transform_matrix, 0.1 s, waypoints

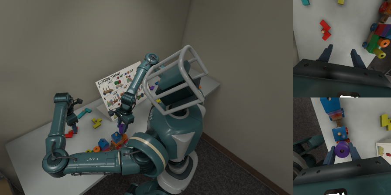R 303 53 137, 5 20 -98, 98 -22 0, 40. L 510 229 165, 0 0 -100, -98 20 0, 58. Base. Camera -111 532 938, 37 -65 -66, -83 -55 8
right matrix: 0.214 0.976 0.048 0.303 0.955 -0.219 0.202 0.053 0.207 0.003 -0.978 0.137; gripper: 0.040
left matrix: -0.198 -0.980 0.003 0.510 -0.980 0.198 -0.002 0.229 0.001 -0.003 -1.000 0.165; gripper: 0.058
base: 0.000 0.000 0.000

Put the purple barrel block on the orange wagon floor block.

right matrix: 0.213 0.976 0.050 0.303 0.954 -0.219 0.204 0.053 0.210 0.004 -0.978 0.119; gripper: 0.030
left matrix: -0.197 -0.980 0.004 0.510 -0.980 0.197 -0.003 0.229 0.002 -0.005 -1.000 0.165; gripper: 0.059
base: 0.000 0.000 0.001
